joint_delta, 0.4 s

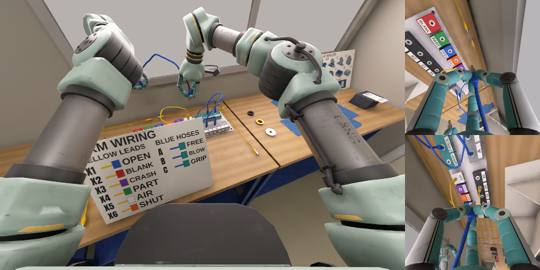R joints 106 -2 -95 46 -106 100 42, 637 56 277, 16 18 -97, -91 42 -6, 7, tips 0 -13 144, 9 5 144, -10 5 144. L joints 110 -10 111 48 54 93 -36, 721 288 277, 36 -12 -93, 83 50 25, 7, tips 0 14 143, 9 -4 142, -10 -5 143. Torso joints 391. Base. Head 0 46. Camera 109 -1 576, 69 0 -72, 0 -100 0

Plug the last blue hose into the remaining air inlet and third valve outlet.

R501501500503500500503518t499527481i473480474m528479474 L501499501504500500497511t500473480i478519479m521520480 B548405486
